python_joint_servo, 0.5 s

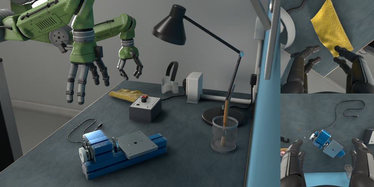R joints -2 32 66 12 124 142 37, 632 -174 242, 0 0 -100, 0 100 0, 126, tips 18 -74 147, 18 74 147, -18 74 147, -18 -74 147. L joints 21 -7 72 40 47 -129 66, 515 365 99, 4 1 -100, -75 -66 -4, 36, tips 19 26 146, 18 -26 147, -18 -26 146, -18 26 147. Torso joints 724. Camera 1092 -853 555, -37 85 -38, 92 39 -4
right.servo_j([-0.043, 0.553, 1.152, 0.214, 2.172, 2.479, 0.644])
right.gripper.move(0.126)
right.move_thumb(0.018, -0.074, 0.147)
right.move_index(0.018, 0.074, 0.147)
right.move_middle(-0.018, 0.074, 0.147)
right.move_ring(-0.018, -0.074, 0.147)
left.servo_j([0.372, -0.115, 1.260, 0.694, 0.812, -2.246, 1.156])
left.gripper.move(0.036)
left.move_thumb(0.019, 0.026, 0.146)
left.move_index(0.018, -0.026, 0.147)
left.move_middle(-0.018, -0.026, 0.146)
left.move_ring(-0.018, 0.026, 0.147)
torso.move(0.724)

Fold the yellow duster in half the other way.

left.servo_j([0.391, -0.206, 1.317, 0.796, 0.888, -2.329, 0.828])
left.move_index(0.018, -0.027, 0.147)
left.move_ring(-0.018, 0.027, 0.147)
